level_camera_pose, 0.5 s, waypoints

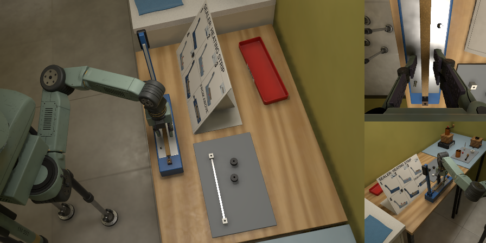R -217 1275 699, 0 100 0, 99 0 16, 32. Base. Camera 1351, -10 86 50, 99 12 0
R446819425500600500599500516032 B500500500

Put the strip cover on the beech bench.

R446818425500600500599500516000
